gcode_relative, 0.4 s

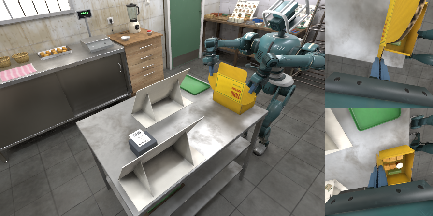R 570 -157 1021, 6 24 -97, -100 7 -4, 2. L 581 149 1024, 3 -24 -97, -100 2 -4, 2. Base. Camera 1543 588 1634, -46 -65 -60, -79 61 -6

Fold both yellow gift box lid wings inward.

T1 G91 G1 X-19.1 Y5.3 Z-1.6 A1.6 B-1.7 C-20.7 S0.0
T2 G91 G1 X-19.2 Y-3.5 Z-2.0 A-1.6 B-1.5 C21.0 S0.3
